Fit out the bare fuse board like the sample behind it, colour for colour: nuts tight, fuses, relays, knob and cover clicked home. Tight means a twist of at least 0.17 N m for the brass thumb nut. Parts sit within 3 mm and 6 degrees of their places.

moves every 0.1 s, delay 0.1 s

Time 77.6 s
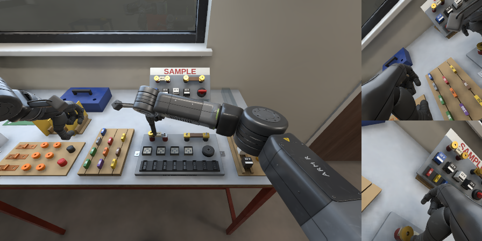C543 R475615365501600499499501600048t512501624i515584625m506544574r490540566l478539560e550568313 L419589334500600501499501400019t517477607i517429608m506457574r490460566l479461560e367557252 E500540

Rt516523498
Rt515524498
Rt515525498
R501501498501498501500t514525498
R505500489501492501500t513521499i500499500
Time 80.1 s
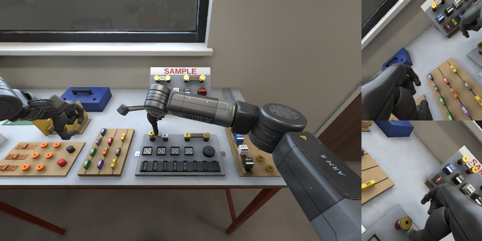C543 R475613360499600500477500597041t515508625i515585625m506544574r490540566l479539559e558567313 L420589334500600500499500400019t517477607i517429608m506457574r490460566l479461560e367557252 E500540

R485506502500520500500
R488503510500517500500
R494500516500511499500
R500500519t501505500
R508500519t501509500
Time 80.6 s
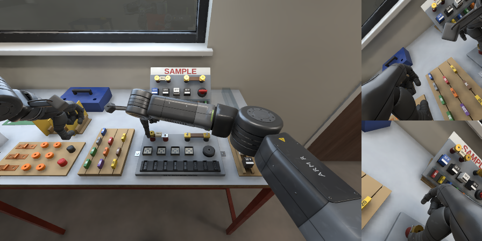C543 R470615364500600499500501600048t517501624i515585625m506544574r490540566l479539559e545568312 L420590334500600500499500400019t517477607i517429608m506457574r490460566l479461560e368557252 E500540

R515500515t498512500
R519499506t495512500
R520498497t490509500
R518494495t488502500
R514492494t491497500
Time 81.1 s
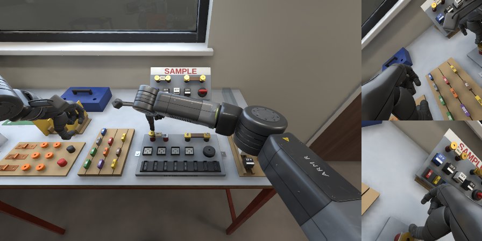C543 R476615366500600500501500600033t515516624i515585625m506544574r490540566l479539559e551568313 L420590334500600500499500400019t517477607i517429608m506457574r490460566l479461560e368557252 E500540

R508492485t498495500e512495501
R501497475500499500500t502495500e509497501
R491503477t503495500
R483507489
R480505502
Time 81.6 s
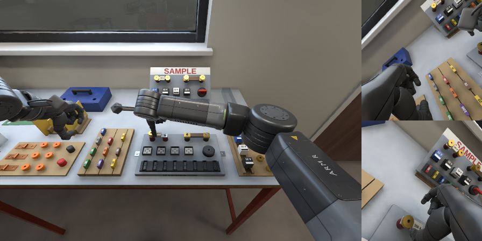C543 R474615359500600500500500600039t515510624i515585625m506544574r490540566l479539559e552567313 L420589334500600500499500400019t517477607i517429608m506457574r490460566l479461560e367557252 E500540

R484501510
R491498516
R498498519t503506501
R508499519t502509501
R516500515t499511501
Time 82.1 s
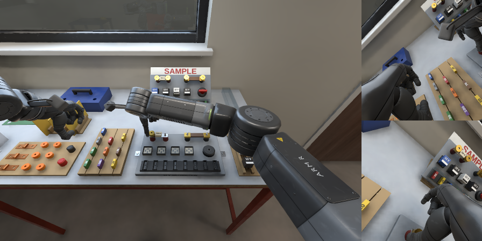C543 R470615366500600499500501600046t520503624i515585625m506544574r490540566l479539559e545567312 L420589334500600501499501400019t517477607i517429608m506457574r490460566l479461560e368557252 E500540

R520500506t496511500
R520499498t490510500
R520495497t487505500
R517491495t487498500
R510491484t494495500e513495501
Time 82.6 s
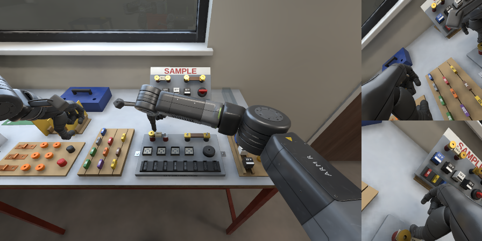C543 R477614366500600500500500600033t514516625i515585625m506544574r490540566l479539559e552567313 L420589334500600500499500400019t517477607i517429608m506457574r490460566l479461560e367556252 E500540

R501497474t500494500e508497500
R490504477
R482509489t503497500
R480507503
R484503511t501499500
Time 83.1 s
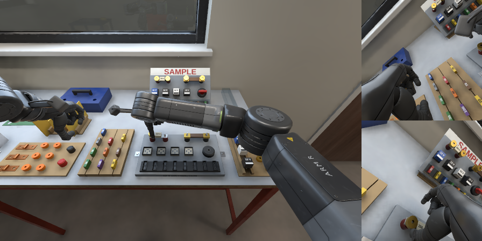C543 R472616360500600500500500600041t514508624i515585625m506544574r490540566l479539559e549568313 L420590334500600500499500400019t517477607i517429608m506457574r490460566l479461560e367557252 E500540

R492499516
R498499519t503506500
R508498519t502510500
R516498515t499513500
R520498506t496513500
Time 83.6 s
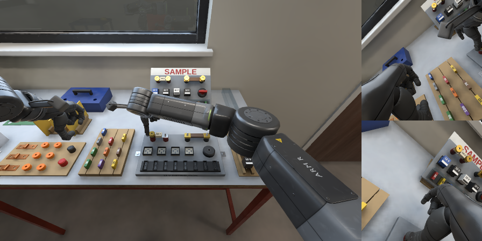C543 R471616367500600499500501600043t524506624i515585625m506544574r490540566l479539559e547568312 L420590334500600500499500400019t517477607i517429608m506457574r490460566l479461560e368557252 E500540

R520498497t491509500
R518494494t489502500
R514491493t491497500
R508491485t497495500e511494502
R501497475t501495500
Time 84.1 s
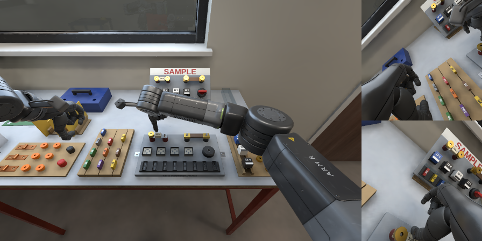C543 R478614365500600500500500600035t513514624i515585625m506544574r490540566l479539559e553567313 L420590334500600501499501400019t517477607i517429608m506457574r490460566l479461560e367557252 E500540

R490504477t502495501
R482507489
R479505502t501499500
R483501511
R490499516
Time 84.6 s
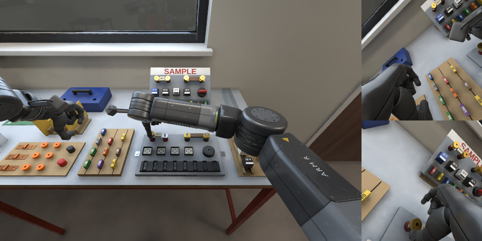C543 R471616361500600499500501600044t513505624i515585625m506544574r490540566l479539559e547568312 L420590334500600500499500400019t517477607i517429608m506457574r490460566l479461560e368557252 E500540

R498500519
R508500519t501507500
R517500515t498509500
R520500506t496509500
R521499498t492508500
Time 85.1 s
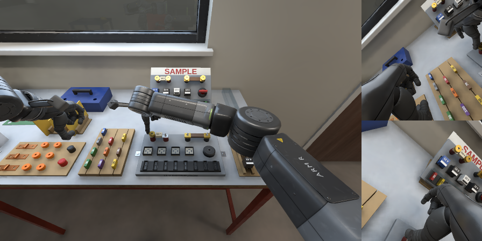C543 R473616368499600500500500600038t525511624i515585625m506544574r490540566l479539559e548568312 L420590334500600500499500400019t517477607i517429608m506457574r490460566l479461560e368557252 E500540

R519495495t489503500e517496503
R516491494t491497500
R510491484t496495500
R502496474t500495500
R492503476t502496500
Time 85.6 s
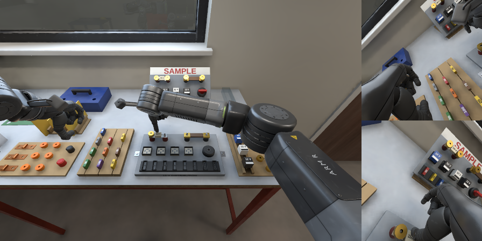C543 R478613362500600500500500600037t513512624i515585625m506544574r490540566l479539559e554567313 L420589334500600501499501400019t517477607i517429608m506457574r490460566l479461560e367557252 E500540

R483508488
R480507501
R483503509
R491499515
R498498518t502504501
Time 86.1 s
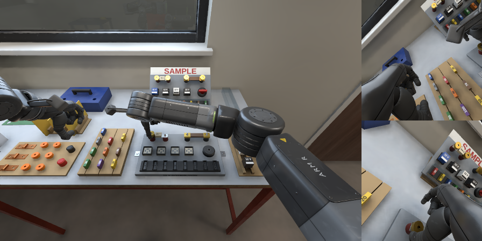C543 R470616362500600499500501600046t514503624i515585625m506544574r490540566l479539559e546568312 L420589334500600500499500400019t517477607i517429608m506457574r490460566l479461560e368557252 E500540

R508498519t502508501
R515499515t499511501e508496501
R520499506t496513501
R519499498t492511500
R517499497t488510500
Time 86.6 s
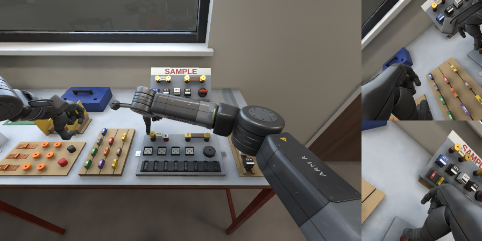C543 R473616366499600499500501600041t531508624i515585625m506544574r490540566l479539559e550568313 L420590334500600501499501400019t517477607i517429608m506457574r490460566l479461560e368557252 E500540

Rt484508500
Rt479505500
Rt478503500
Rt474502499
Rt473501499
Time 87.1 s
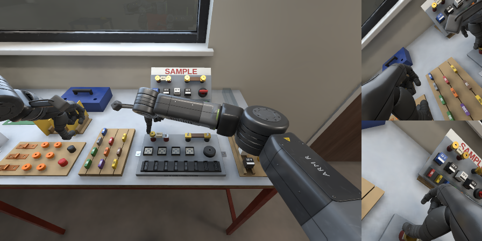C543 R474616365499600500501500600036t533513624i515585625m506544574r490540566l479539559e551568313 L420590334500600500499500400019t517477607i517429608m506457574r490460566l479461560e369557252 E500540

R509499502t469500499
R497494506500494499500t469499499
R484489509500488499500t466499498
R492489502501485499500t469500497
R511491490501485499500t473502496
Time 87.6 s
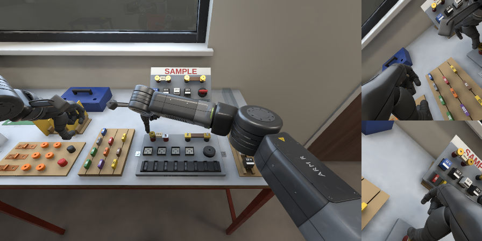C543 R469614367500600500491500600037t504512623i515585625m506544574r490540566l479539559e547566312 L420590334500600501499501400019t517477607i517429608m506457574r490460566l479461560e368557252 E500540

R524498480500487500500t493499499
R525500479500487500500t513502503i500498500
R510505479499485500500t519503503i500495500e526503500
R495510479499481500500t516506502i500493500e511504500
R488509482499479500500t507510501i500489500
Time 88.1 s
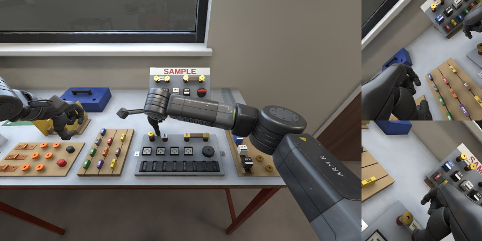C543 R474615358500600500467500594032t513515624i515580625m506544574r490540566l479539559e560568313 L419590334500600500499500400019t517477607i517429608m506457574r490460566l479461560e367557252 E500540

R493504488500479500500t503501500i500497500
R499499494500486501500t501507499i500492499m500500498r500500498l500500499
R501498497500494501500t500501500i500496500m500500501r500500501l500501500
Rt500503500m500500501r500500501l500500501
Rt500502500i500497500m500500501r500500501l500500501
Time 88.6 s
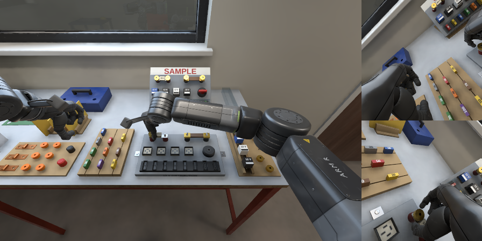C543 R472616354500600499449500586021t515521624i515571625m506543574r490540566l479539559e562569313 L420590334500600500499500400019t517477607i517429608m506457574r490460566l479461560e367557252 E500540

R501499499500500500500t501510498i501490498m500500497r500501498l500500498
Rt500503500i500495500m500501500r500501500l501500500
R501498498t500507501i500493501m500500501r500500501
Rt499506501i499503501r500500501l500500501
R501497498t500508498i501491497m500500499r500500499l500500499
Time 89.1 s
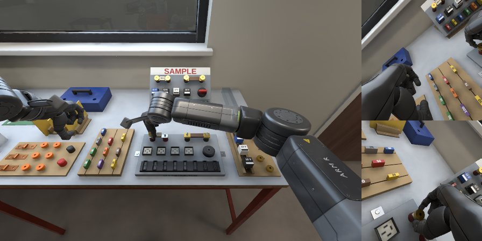C543 R472616354500600499449500586011t515529625i515566626m506543574r490540566l479539560e563569313 L420590334500600500499500400019t517477607i517429608m506457574r490460566l479461560e367557252 E500540

Rt502517493i503481492m500500497r500500497l500500497
R501498499t502517493i503479492
R501498499500505500500t502518493i503479492m500500497r500500497l501501497
R502498498500516500500t503520493i503478492m500500497r500500497
R502498498500526500500t504523491i504475490m500500497l501501498
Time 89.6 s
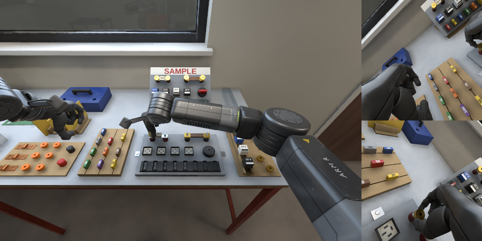C543 R473616354500600499456501590008t515531623i516564625m506544570r490540562l479540556e561569313 L420590334500600500499500400019t517477607i517429608m506457574r490460566l479461560e368557252 E500540

R502498498501531500500t504525490i504473488m500500497r500500497l500500498
R502498498500532500500t504527489i503470487m500500497l500500498e474497500
R501499498500532500500t505527489m500500497r500501497l500500498
R502498499500532499500m500500497r500501497l500501498
R503498498500532499500e469497496
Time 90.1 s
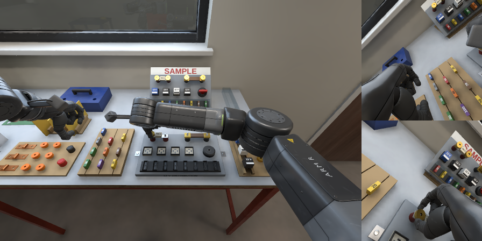C543 R473616354499600500505500600006t514532623i518563625m506544565r490541558l479540553e551569312 L420590334500600500499500400019t517477607i517429608m506457574r490460566l479461560e368557252 E500540

R504498498500532499500t507526489m500501498r500501498l500501498e468490496
R505499498500532499500e468490495
R505499498500529499500e470493495
R505499497499522499500m500501499r499501499
R505499497499516499500
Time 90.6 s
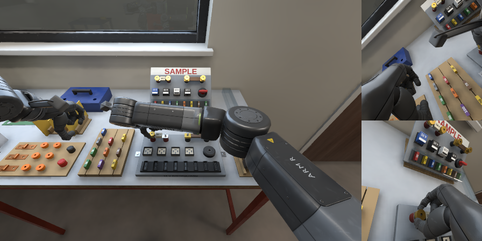C543 R473616354499600500549500587007t514532623i518563625m506545563r490542556l478541551e538566310 L420590334500600500499500400019t517477607i517429608m506457574r490460566l479461560e368557252 E500540

R505499496499513499500
R505499496499512499500e487495496
R502498498500500500500t508527489r500501500e497500499
hold
hold
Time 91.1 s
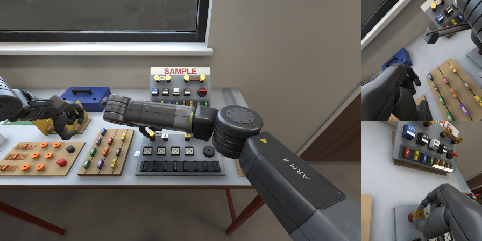C543 R473616354499600500556500583008t516532623i517563625m506546563r490543556l478541551e535566310 L420589334500600500499500400019t517477607i517429608m506457574r490460566l479461560e368556252 E500540

hold
hold
Rt505525491i503474489
Rt503512497i501488496
R500498499t500499500i499500500
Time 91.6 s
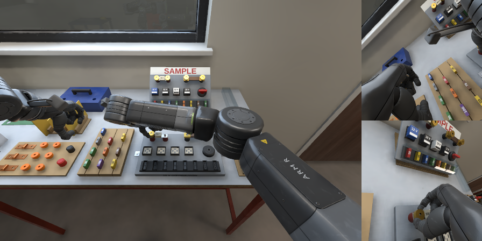C543 R473616354499600500556500583008t516531624i520563625m506546563r490543556l478541551e535566310 L420589334500600500499500400019t517477607i517429608m506457574r490460566l479461560e367557252 E500540

Ri498501500
Rt500498500i499501500
Rt501498500i500501500
Rt501496500i500503500
Rt500494500i500505499m500499505r500498503l500500503
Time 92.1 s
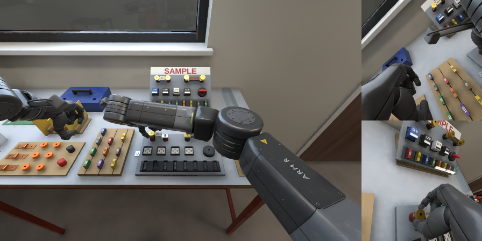C543 R472616354499600500556500583013t516528624i517567626m506546563r490543556l478541551e535566310 L420589334500600500499500400019t517477607i517429608m506457574r490460566l479461560e368557252 E500540

Ri499505500m500498507r500499503l500499503
Rt499497501i498502500m500498507r500498507l501498506
Rm500500506r500500504l500499503
Rm500500505r500499503
Rm500500502r500500502l500500502
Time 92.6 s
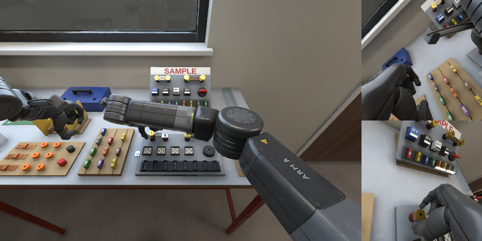C543 R472616354499600500556500583020t515523625i515571625m506544572r490541562l478540556e535566310 L420589334500600500499500400019t517477607i517429608m506457574r490460566l479461560e368557252 E500540

R502491499m500500502e502492500
R504480498r500500502e503481502
R519475496500498500500r500500502l501500502e522479507
R540480492500495500500e546483511
R557488488500494500500r500499501e564483511
